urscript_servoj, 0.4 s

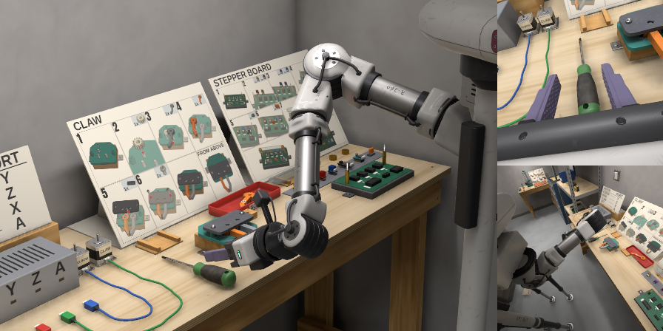R joints -25 110 -125 126 36 -99 -39, 520 431 74, 85 34 -39, 37 -93 -2, 54. Torso joints 661. Camera -815 1041 796, 84 -42 -35, -46 -89 -3
servoj([-0.4368, 1.9135, -2.1847, 2.2058, 0.6317, -1.7224, -0.6801])
rq_move(131)
set_torso([0.661])

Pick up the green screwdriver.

servoj([-0.4582, 1.8754, -2.2213, 2.1838, 0.6003, -1.7327, -0.6729])
